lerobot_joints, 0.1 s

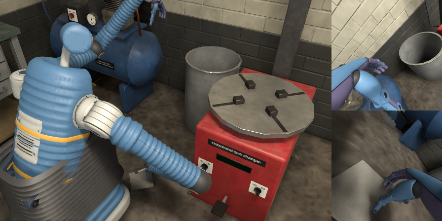R joints 55 49 -88 106 3 -33 48, 477 -159 29, -2 -2 -100, 72 70 -3, 56, tips 15 6 144, 24 77 142, 7 76 142, -9 32 70. L joints 109 9 -36 84 34 -115 39, 901 21 923, 0 0 -100, -100 0 0, 116, tips 15 27 139, 23 -111 142, 6 -111 142, -11 -112 137. Torso joints 29. Camera -512 -952 1584, 66 43 -62, 54 -84 -1
{"right_j1.pos": 54.8, "right_j2.pos": 49.1, "right_j3.pos": -87.9, "right_j4.pos": 106.0, "right_j5.pos": 3.4, "right_j6.pos": -33.0, "right_j7.pos": 48.0, "right_grip.pos": 48, "right_thumb_x.pos": 14.8, "right_thumb_y.pos": 6.0, "right_thumb_z.pos": 143.6, "right_index_x.pos": 23.6, "right_index_y.pos": 77.0, "right_index_z.pos": 142.1, "right_middle_x.pos": 6.7, "right_middle_y.pos": 76.4, "right_middle_z.pos": 142.1, "right_ring_x.pos": -8.7, "right_ring_y.pos": 31.6, "right_ring_z.pos": 70.4, "left_j1.pos": 109.5, "left_j2.pos": 8.5, "left_j3.pos": -36.4, "left_j4.pos": 84.3, "left_j5.pos": 33.7, "left_j6.pos": -115.5, "left_j7.pos": 39.1, "left_grip.pos": 100, "left_thumb_x.pos": 15.1, "left_thumb_y.pos": 26.8, "left_thumb_z.pos": 138.8, "left_index_x.pos": 23.0, "left_index_y.pos": -110.9, "left_index_z.pos": 142.2, "left_middle_x.pos": 6.0, "left_middle_y.pos": -110.8, "left_middle_z.pos": 142.1, "left_ring_x.pos": -10.5, "left_ring_y.pos": -111.5, "left_ring_z.pos": 137.5, "t1.pos": 29.4}

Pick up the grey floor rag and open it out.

{"right_j1.pos": 54.4, "right_j2.pos": 48.8, "right_j3.pos": -87.7, "right_j4.pos": 105.3, "right_j5.pos": 3.0, "right_j6.pos": -32.5, "right_j7.pos": 48.1, "right_grip.pos": 48, "right_thumb_x.pos": 14.8, "right_thumb_y.pos": 5.8, "right_thumb_z.pos": 143.6, "right_index_x.pos": 23.6, "right_index_y.pos": 77.1, "right_index_z.pos": 142.1, "right_middle_x.pos": 6.6, "right_middle_y.pos": 75.7, "right_middle_z.pos": 141.7, "right_ring_x.pos": -8.8, "right_ring_y.pos": 31.6, "right_ring_z.pos": 69.9, "left_j1.pos": 109.5, "left_j2.pos": 8.5, "left_j3.pos": -36.4, "left_j4.pos": 84.3, "left_j5.pos": 33.7, "left_j6.pos": -115.5, "left_j7.pos": 39.1, "left_grip.pos": 100, "left_thumb_x.pos": 15.1, "left_thumb_y.pos": 26.8, "left_thumb_z.pos": 138.8, "left_index_x.pos": 23.0, "left_index_y.pos": -110.9, "left_index_z.pos": 142.2, "left_middle_x.pos": 6.0, "left_middle_y.pos": -110.8, "left_middle_z.pos": 142.1, "left_ring_x.pos": -10.5, "left_ring_y.pos": -111.5, "left_ring_z.pos": 137.5, "t1.pos": 29.4}
